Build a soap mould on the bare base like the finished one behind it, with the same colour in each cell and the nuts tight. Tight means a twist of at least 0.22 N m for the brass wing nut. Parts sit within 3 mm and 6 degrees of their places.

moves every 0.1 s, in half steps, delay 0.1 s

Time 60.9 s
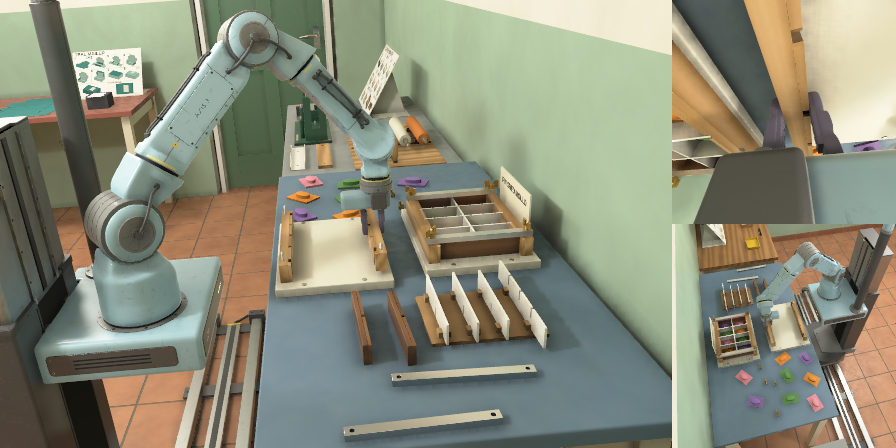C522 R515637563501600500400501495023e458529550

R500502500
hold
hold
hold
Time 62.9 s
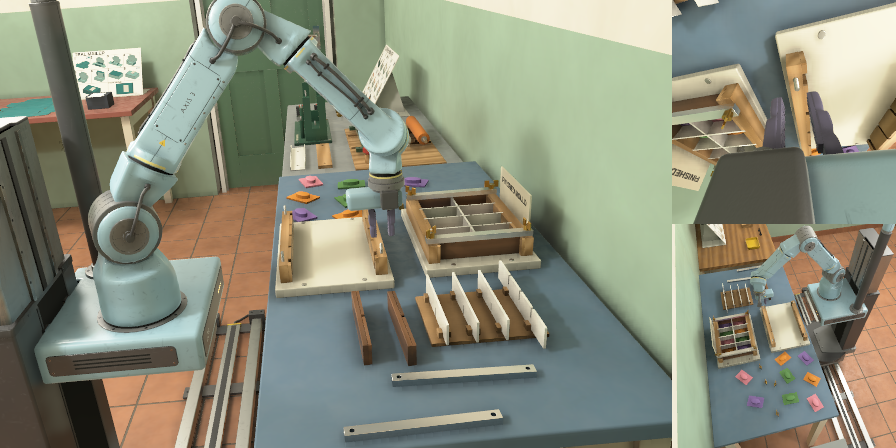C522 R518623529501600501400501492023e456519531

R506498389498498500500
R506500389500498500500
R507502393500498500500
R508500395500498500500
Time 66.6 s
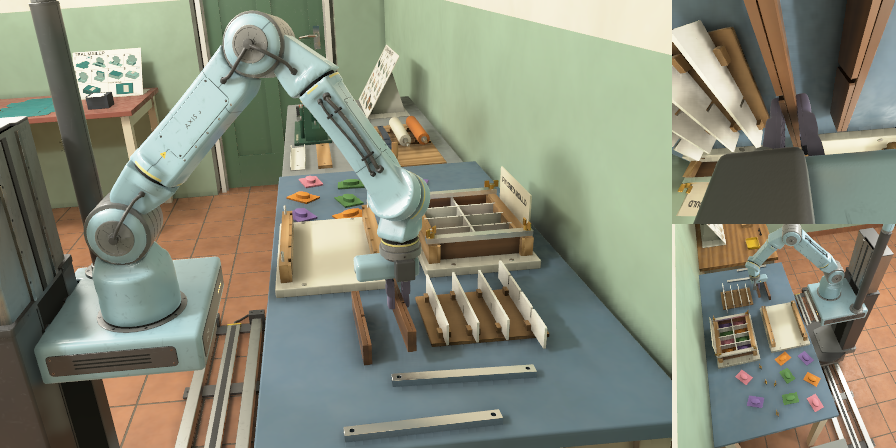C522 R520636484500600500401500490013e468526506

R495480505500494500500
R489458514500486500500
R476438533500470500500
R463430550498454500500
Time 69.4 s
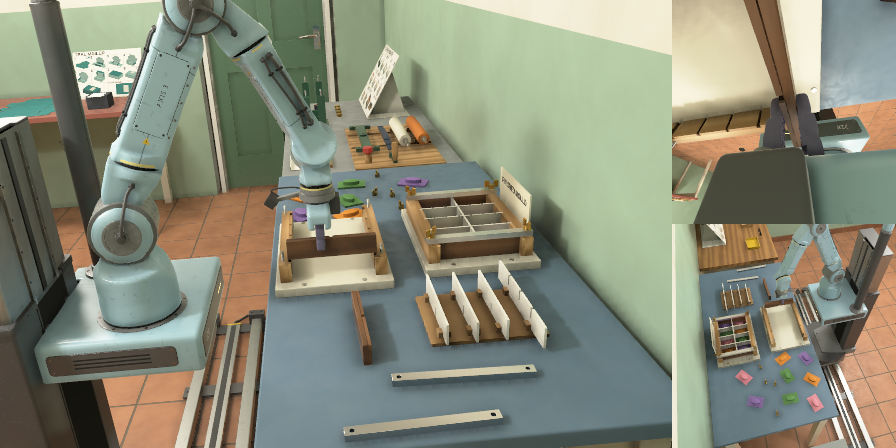C522 R484628532500600500506500400013e441508518

R500508500
hold
hold
hold
R500508500
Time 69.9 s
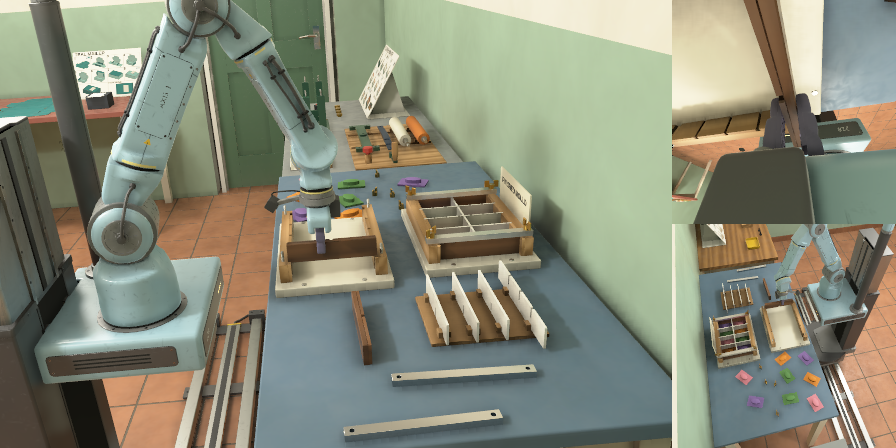C522 R484629532500600500506500400013e443509518

R500516500
R500524500
R500530498
R500528498
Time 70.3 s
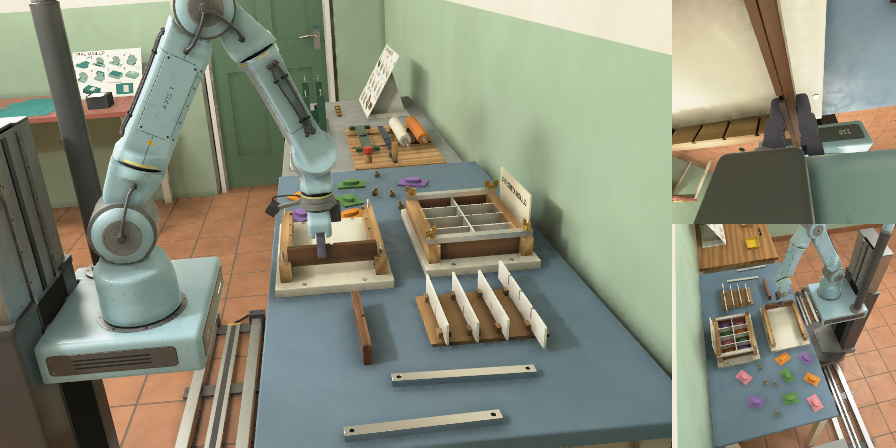C522 R484632532500600500506500400013e446511519

R500522500
R500514500
R502508500
R500504500
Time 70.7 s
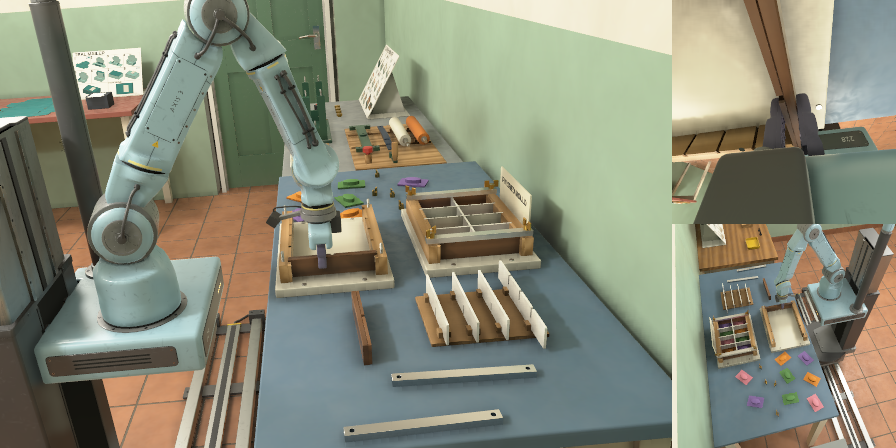C522 R484637532500600500506500400013e450513520

hold
hold
hold
R500498500500500500515
R500500500500500500511
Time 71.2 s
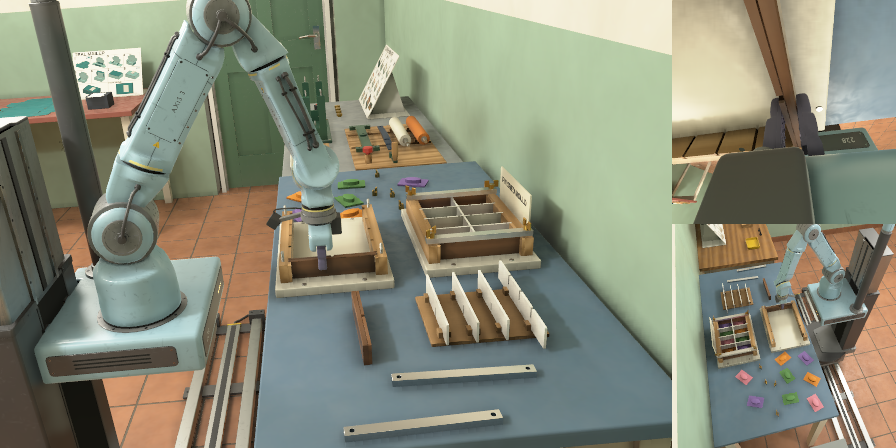C522 R484638532500600500506500400013e451513520

hold
hold
R500498502
R501494506
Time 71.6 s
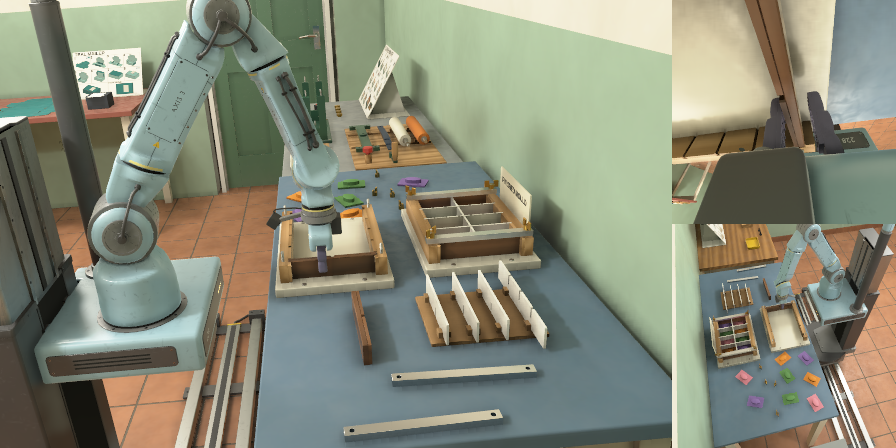C522 R484638532500600500506500400024e451514520

R501478506
R501450504
R502444491500490500500
R505460473500478500500
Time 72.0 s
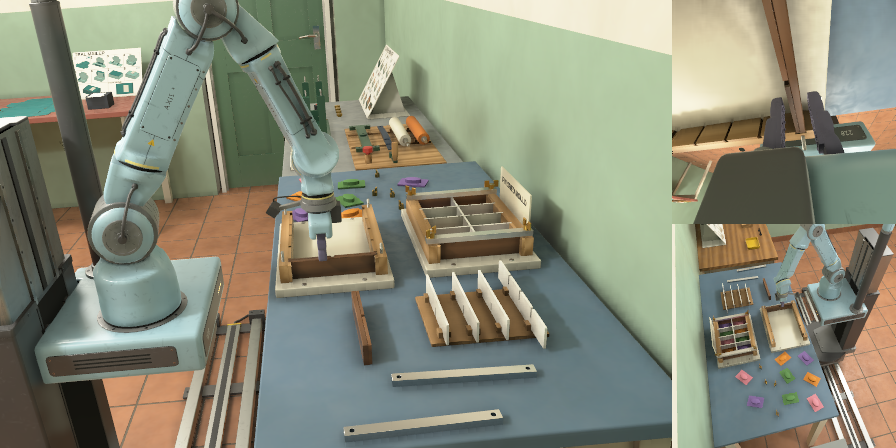C522 R485630533500600500507500400024e446511519

R513480453500464500500
R518492437500448500500
R518500427500440500500
R519502423500440500500
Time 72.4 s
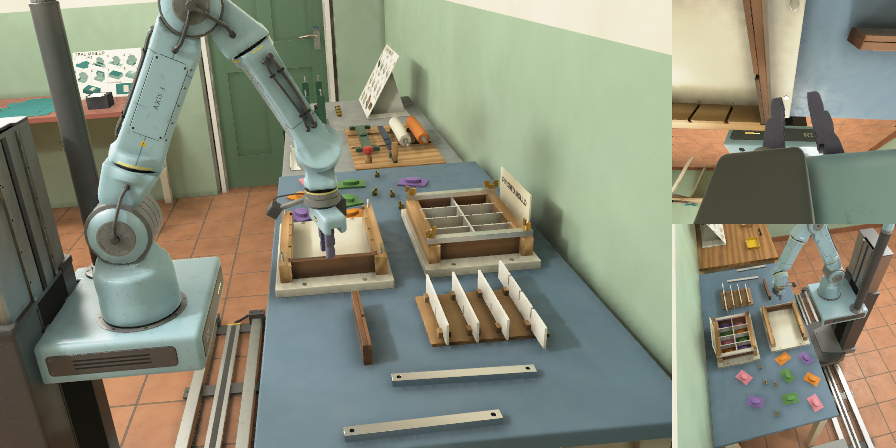C522 R488626521500600500538500408024e442508511

R520500425500440500500
R520500425500438500500
R520500425500438500500
R520500425500440500500
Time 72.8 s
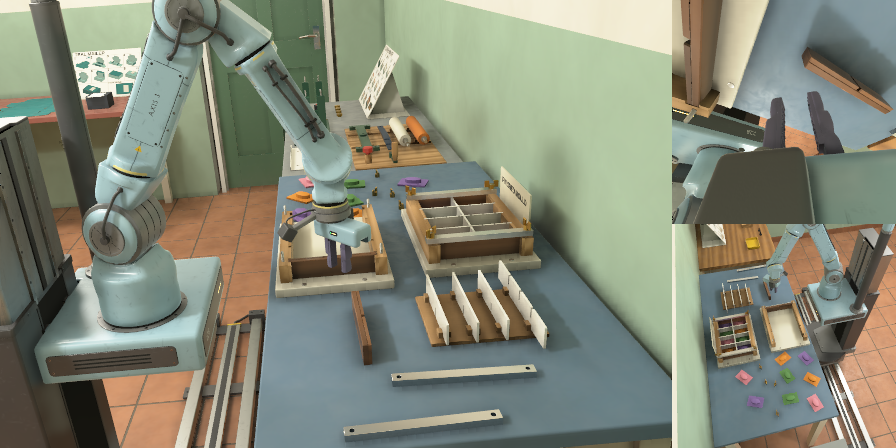C522 R492627504500600500576500435024e444509499

R521500422500438500500e504512436
R519500423500438500500
R518502425500440498500
R517502433500446498500
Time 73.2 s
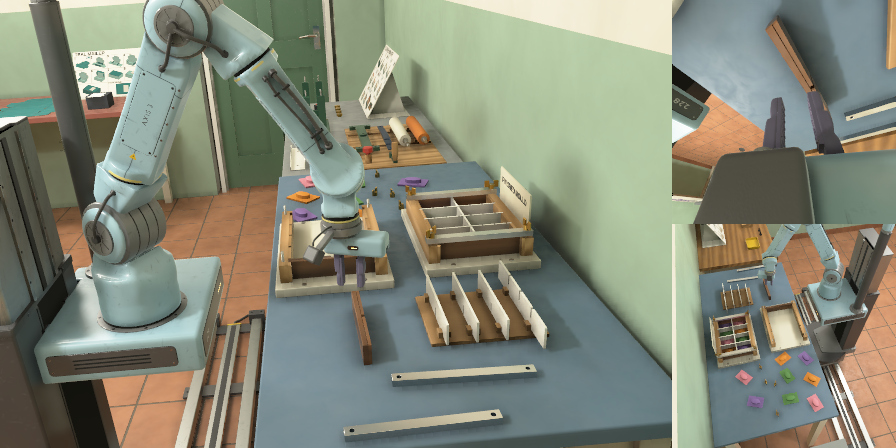C522 R497627486500600500598500482024e445513483

R515506444500454500500
R511512461500468500500
R506524478500482500500
R502536491500492500500
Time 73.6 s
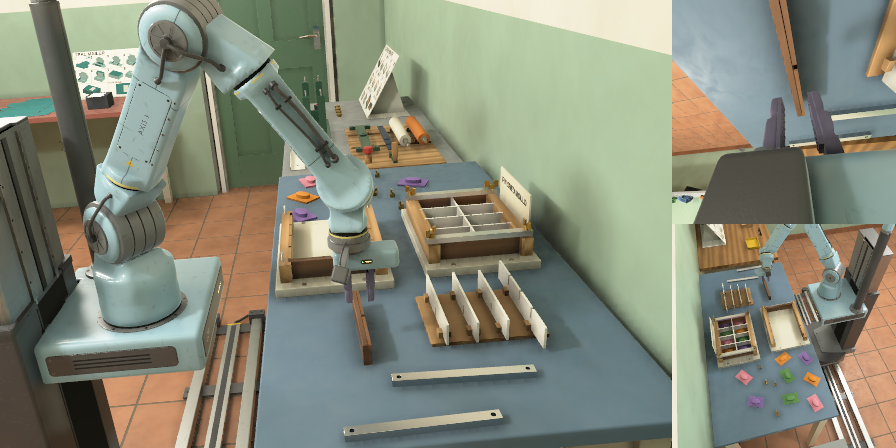C522 R499629477500600500600500507024e446515476

R502536498
R500522500
R500510500
hold
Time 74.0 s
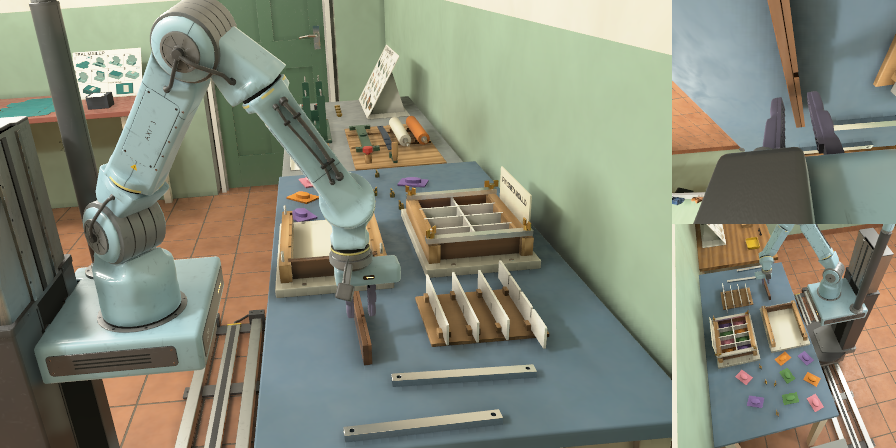C522 R499635476500600500600500509024e450519474

hold
hold
R498510500
R498522500500502500500
R502534500
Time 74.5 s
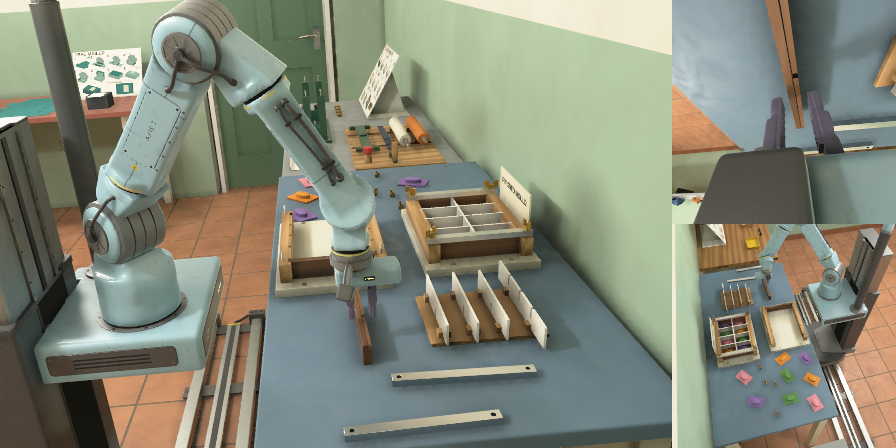C522 R499636476500600500600500509024e451519474

R506536501
R506526501
R504512501
R502502500
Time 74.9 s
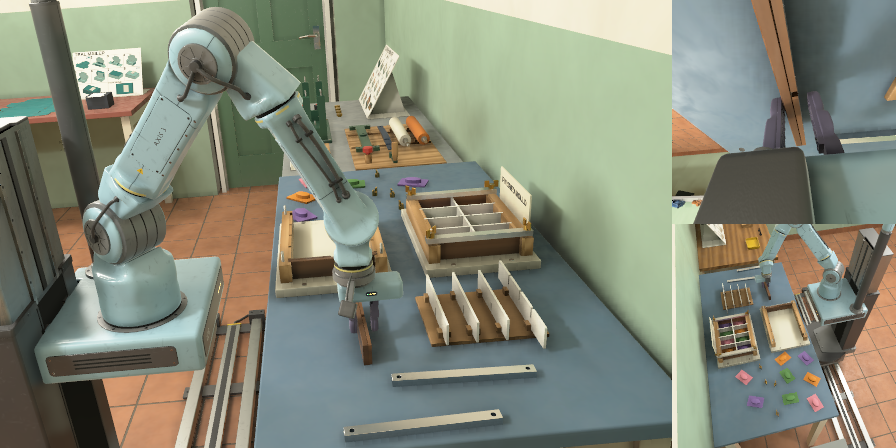C522 R500643476500600500600500508024e456523473

R502500500
R502500500500500498476
R500500500
hold
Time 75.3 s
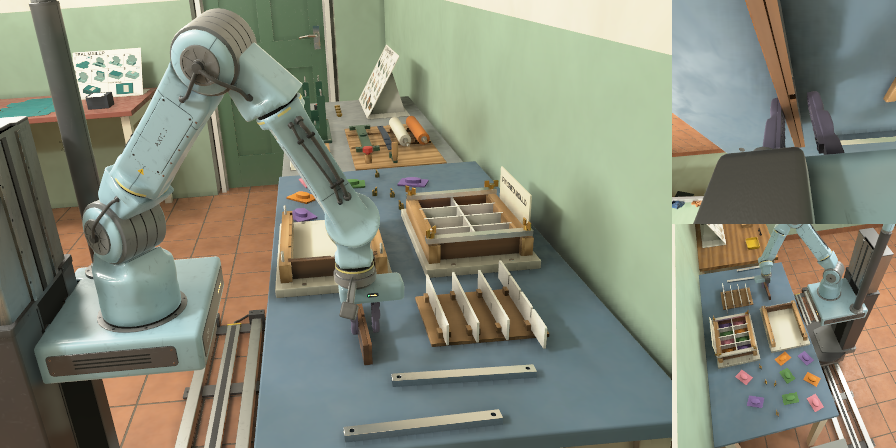C522 R501643476500600500600500508024e456523473

hold
hold
hold
R500498500
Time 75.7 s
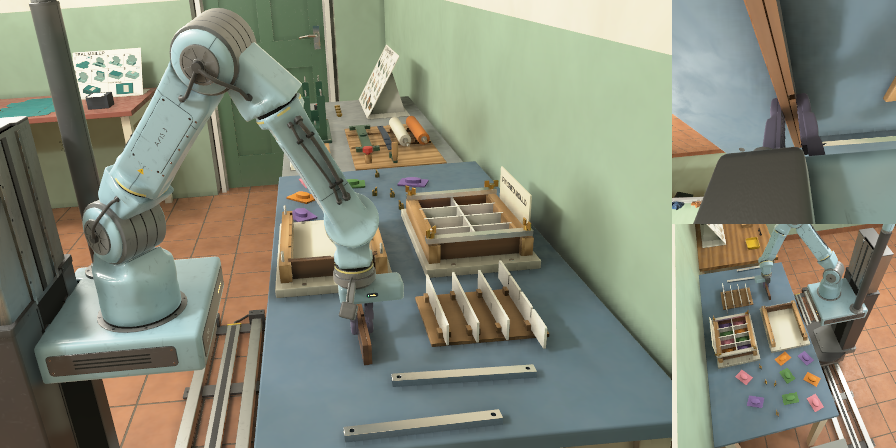C522 R500643476501600500600499508013e456523473

R500486500
R500472500
R500468500
R500474500
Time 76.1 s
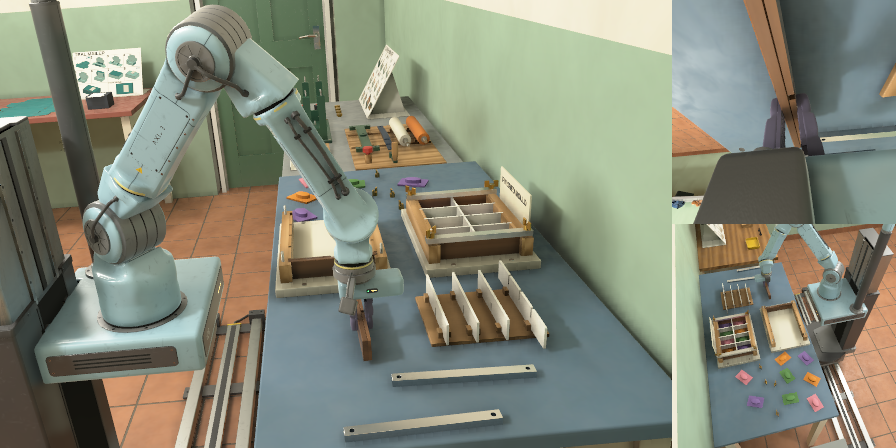C522 R500640476501600500600499508013e454522474

R500484500
hold
hold
hold
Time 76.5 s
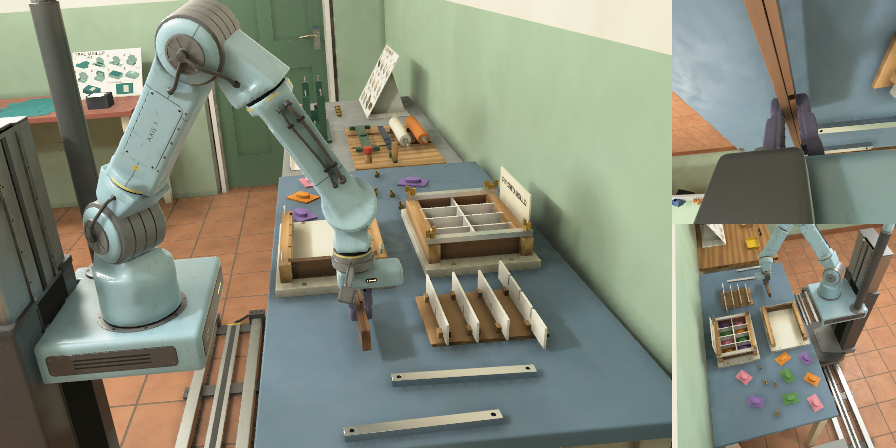C522 R500636476501600500600499508013e451520474

R499478515500506500500
R494456532500512502500
R488438553500520502500
R488432572500528500500
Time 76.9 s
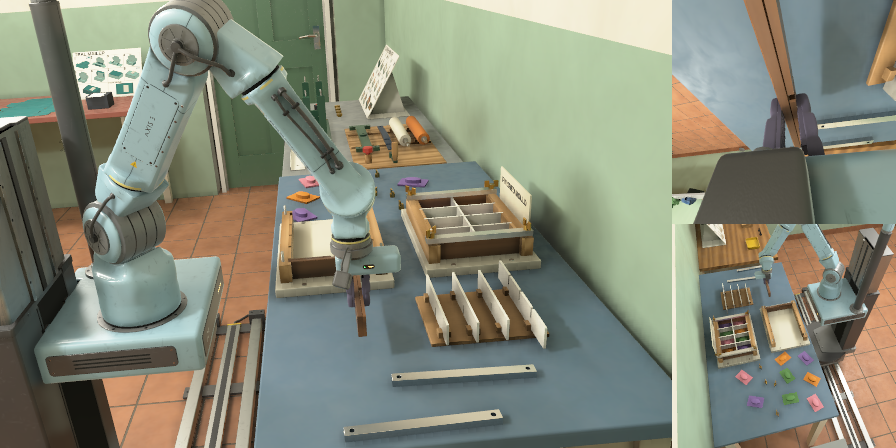C522 R499630481500600500600500501013e449517477

R485444589500534500500
R485464597500536502500
R485484599500538502500
R483494597500538500500
